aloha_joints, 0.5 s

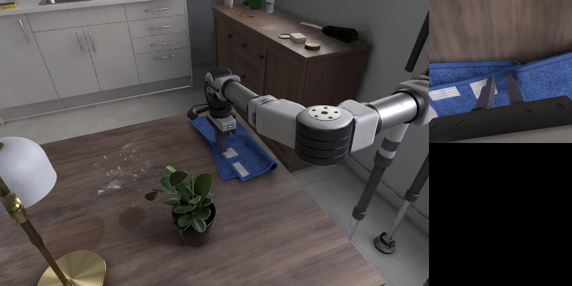R joints -11 88 95 97 92 85 88, 657 -325 768, 0 0 -100, 9 -100 0, 23. Torso joints 557. Camera 914 356 1321, -26 -76 -60, -94 35 -3
[-0.184, 1.540, 1.661, 1.688, 1.608, 1.483, 1.540, 0.21, 0.557]

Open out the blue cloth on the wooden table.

[-0.183, 1.536, 1.667, 1.687, 1.614, 1.477, 1.540, 0.06, 0.557]
